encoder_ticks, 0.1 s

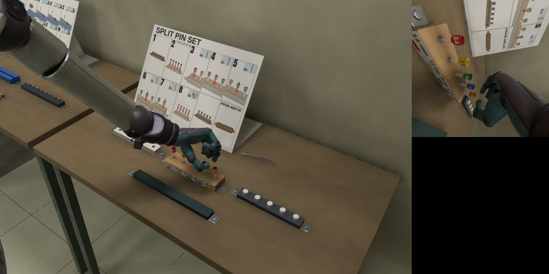R joints -49 83 -32 78 102 -26 -91, 651 108 74, 20 -74 -64, 97 26 0, 8, tips 17 31 106, 18 63 108, 6 44 74, -10 40 66, -21 39 60. Torso joints 836. Base. Camera 181 -442 725, 50 62 -61, 78 -63 0
1496,2988,1678,2935,3205,1753,1015,8,17,31,106,18,63,108,6,44,74,-10,40,66,-21,39,60,836,0,0,2048

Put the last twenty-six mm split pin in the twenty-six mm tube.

1410,2956,1684,3029,3204,1731,1074,8,18,31,107,18,63,108,6,44,74,-10,40,66,-21,39,59,838,0,0,2048
